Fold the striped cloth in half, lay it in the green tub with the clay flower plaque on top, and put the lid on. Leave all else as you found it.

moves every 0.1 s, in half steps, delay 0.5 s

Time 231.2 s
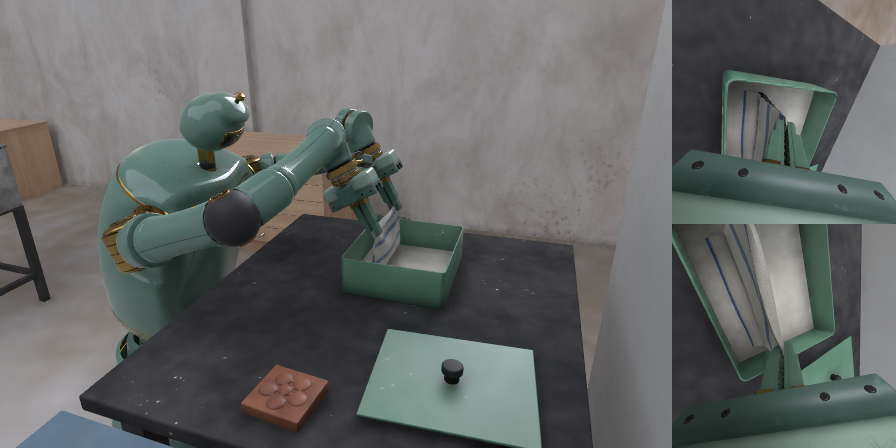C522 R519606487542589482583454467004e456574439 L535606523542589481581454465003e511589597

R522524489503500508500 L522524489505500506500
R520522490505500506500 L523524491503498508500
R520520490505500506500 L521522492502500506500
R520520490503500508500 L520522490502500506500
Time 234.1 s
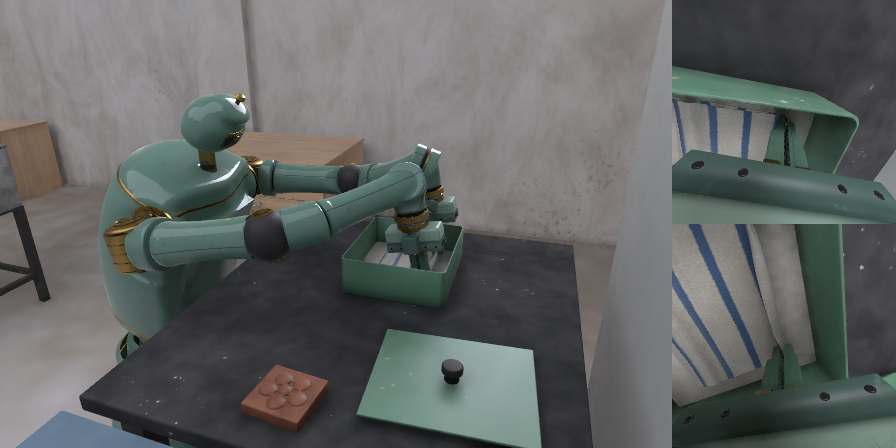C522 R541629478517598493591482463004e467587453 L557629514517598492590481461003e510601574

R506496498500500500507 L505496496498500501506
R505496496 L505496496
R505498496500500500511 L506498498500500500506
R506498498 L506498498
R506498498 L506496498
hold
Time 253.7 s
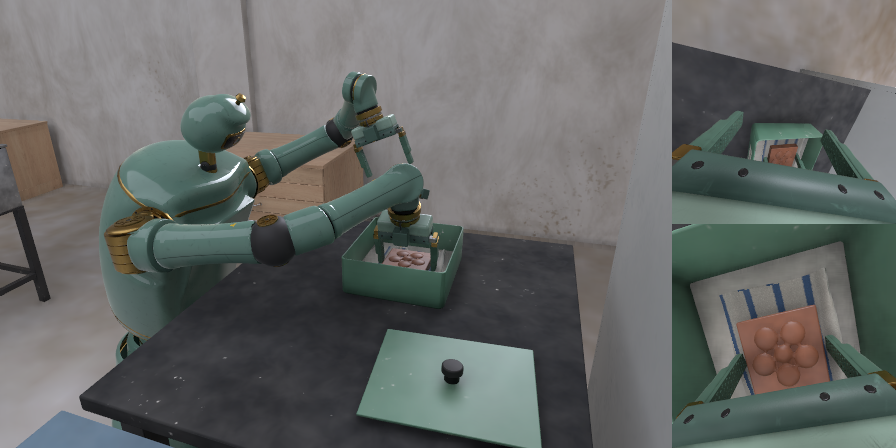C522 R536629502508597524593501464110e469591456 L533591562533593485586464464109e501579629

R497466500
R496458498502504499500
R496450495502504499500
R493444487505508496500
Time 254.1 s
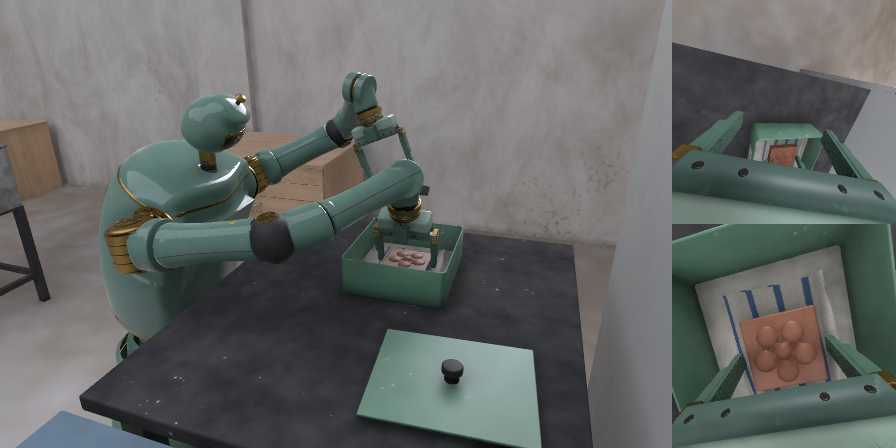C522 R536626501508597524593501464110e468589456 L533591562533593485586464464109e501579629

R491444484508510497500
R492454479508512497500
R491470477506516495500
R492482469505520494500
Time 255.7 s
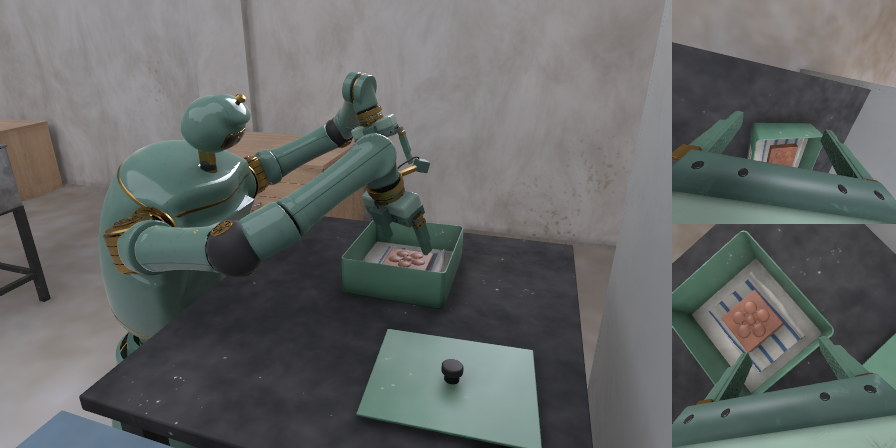C522 R532605474534591525560500420089e453586430 L533591562533593485586464464109e501579629

R502500434502530496496
R503504432499530496500
R504506430499532496500
R506508429499532496500
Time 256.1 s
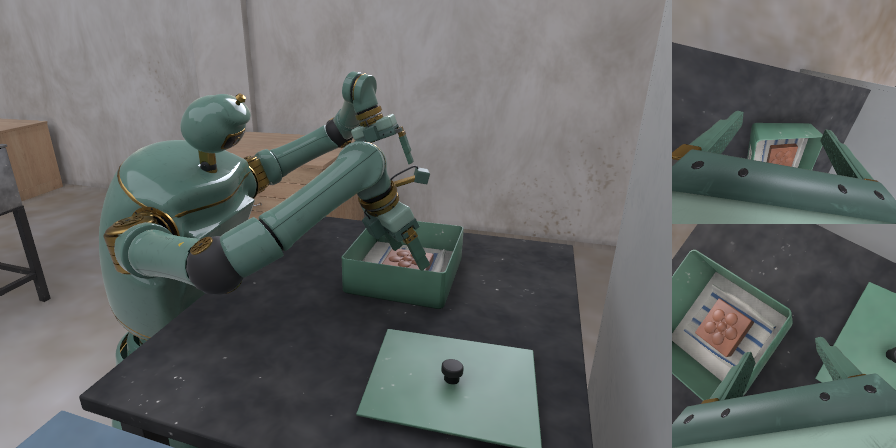C522 R532605458544588516534500406082e448588424 L533591562533593485586464464109e501579629

R506510429499532496495
R506512429499530496500
R508514433499528496497
R508516435499528496500
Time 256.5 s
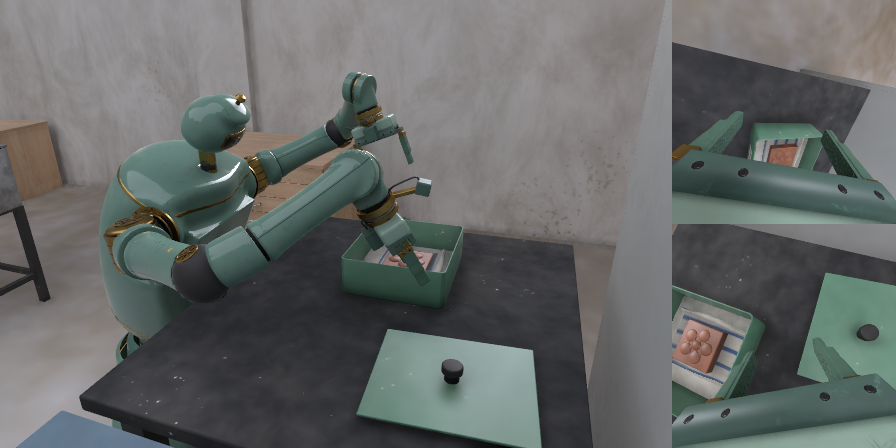C522 R533606443549587506512501401078e444589420 L533591562533593485586464464109e501579629

R507516441498526497497
R509518447498522497500
R509520454498520497500
R508520463499516498500
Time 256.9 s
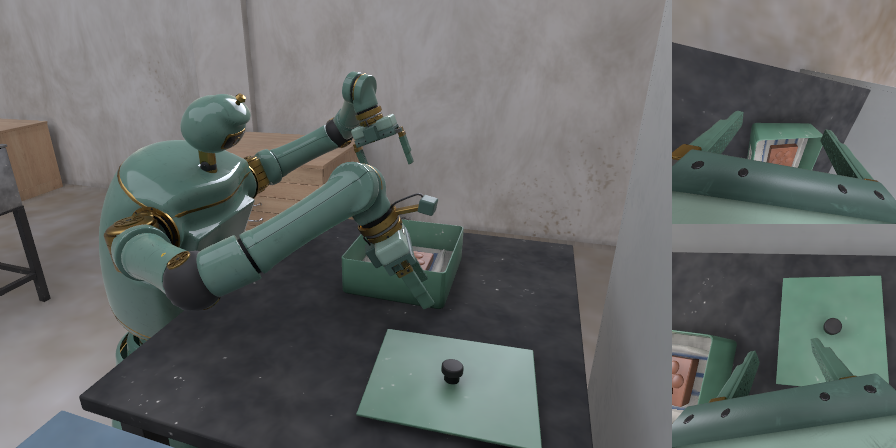C522 R535609428552585495489501401070e442591418 L533591562533593485586464464109e501579629

R505518472499512498497
R505520479500508500500
R503522483500506500500
R502520489500506500500
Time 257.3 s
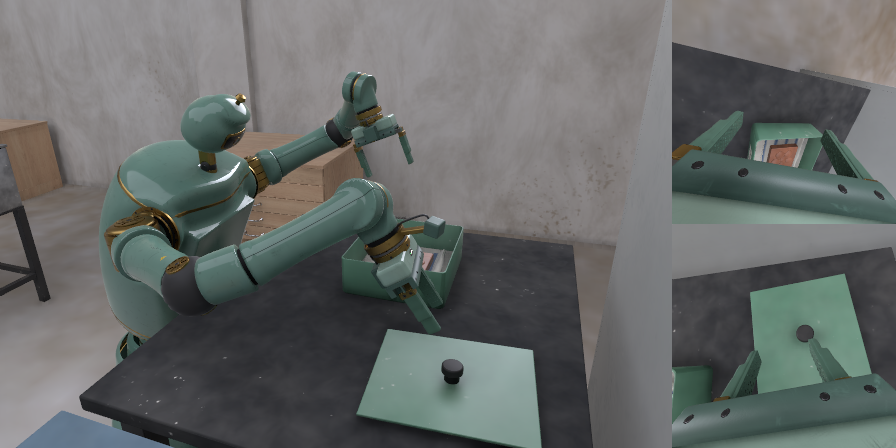C522 R538613416552584485472500404067e442593418 L533591562533593485586464464109e501579629

R501518492
R501514494499502498500
R501510494499502498503
R499506496
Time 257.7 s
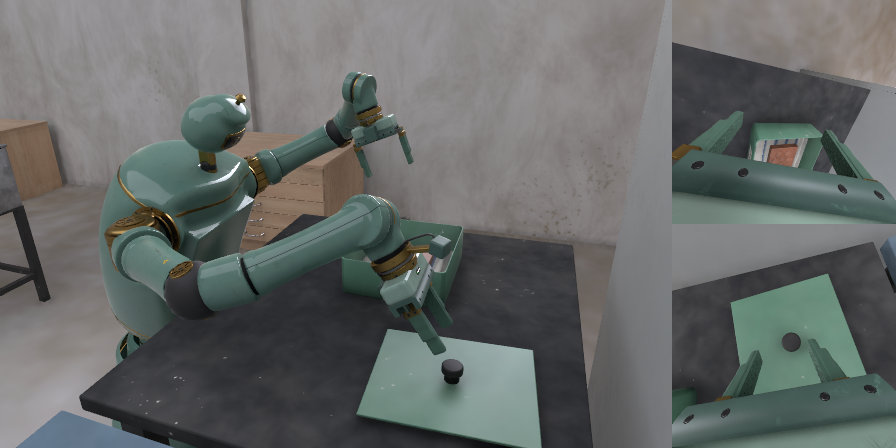C522 R539617412551584482466500406064e442595418 L533591562533593485586464464109e501579629

R499504498500502500495
hold
hold
hold
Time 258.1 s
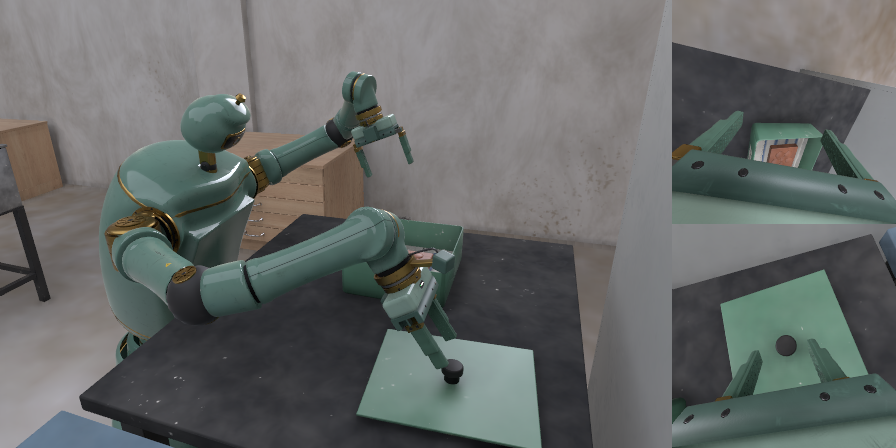C522 R540621410551584480464500407064e442597418 L533591562533593485586464464109e501579629

hold
hold
R501502502
R504506499500498500500
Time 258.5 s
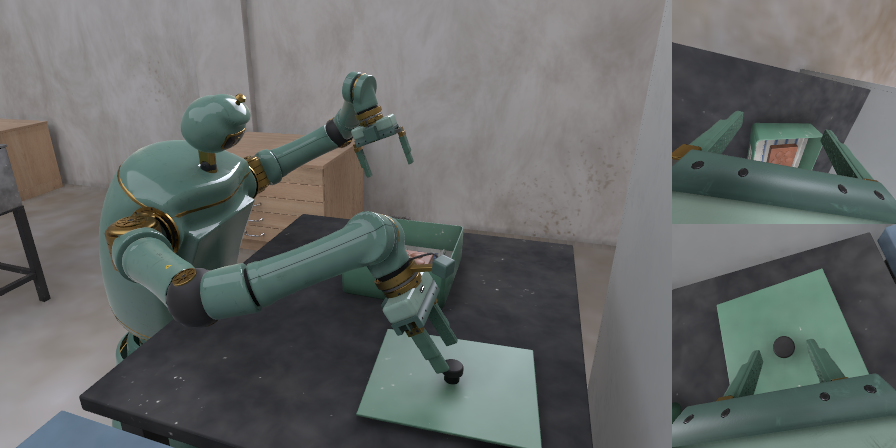C522 R540622409551584480463500407062e442598418 L533591562533593485586464464109e501579629

R506512498
R508516497
R509518499
R507516500
R504516499500500500500
R503518498
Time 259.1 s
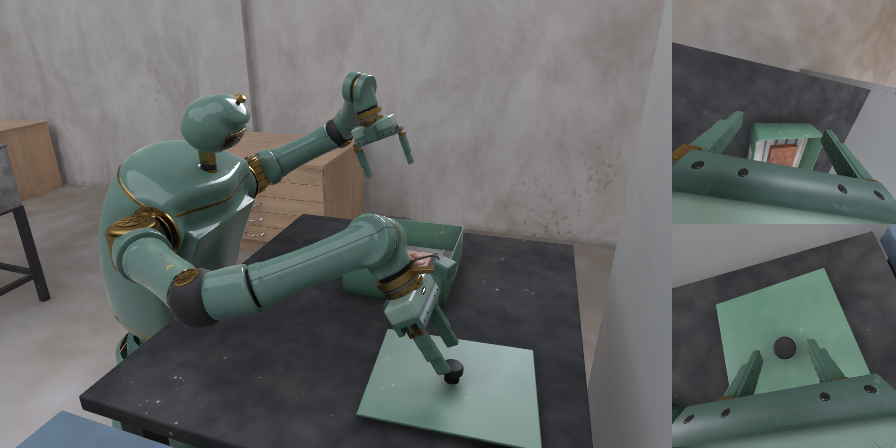C522 R541625409551584480464500407062e443598418 L533591562533593485586464464109e501579629

R502514499
R500508500
R500502500
hold
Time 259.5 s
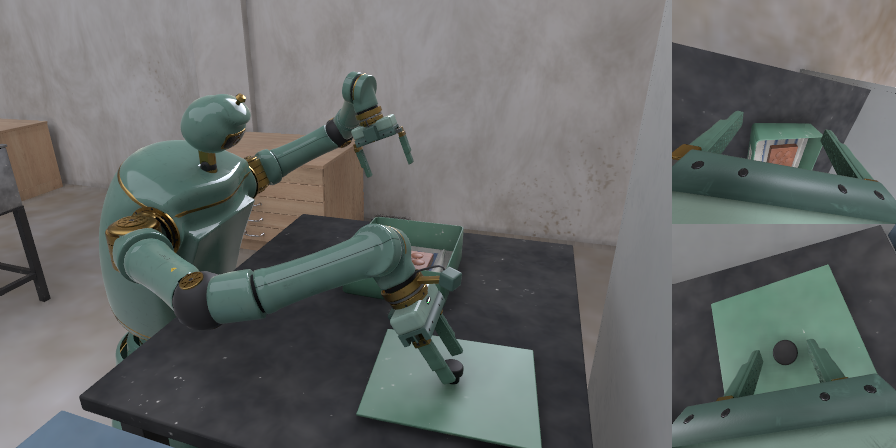C522 R542628409551584480464500407062e444600419 L533591562533593485586464464109e501579629

hold
hold
R498498501500500500478
hold
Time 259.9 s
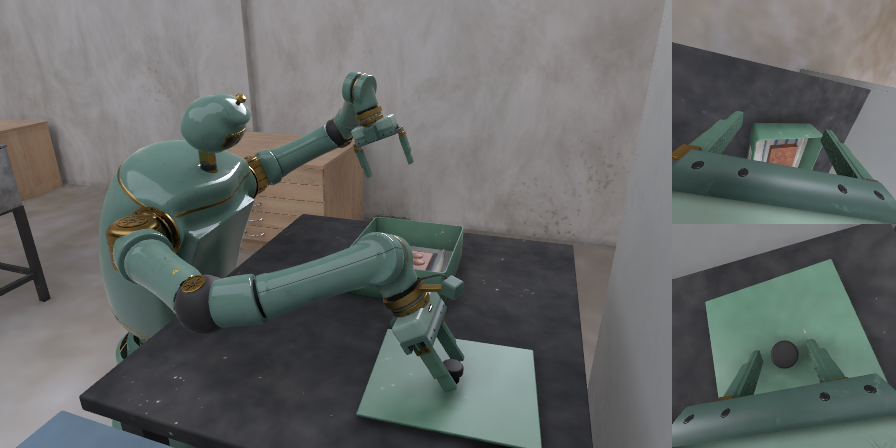C522 R543631409551584480464500407062e445601419 L533591562533593485586464464109e501579629

hold
hold
R497498500500500500460
hold
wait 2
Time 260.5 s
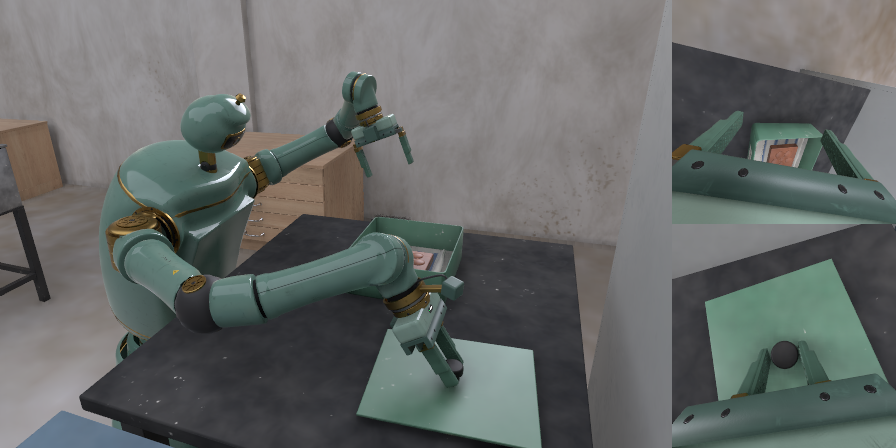C522 R543631409551584480464500407040e445601420 L533591562533593485586464464109e501579629

hold
hold
R498496501
R498494501
R498490501
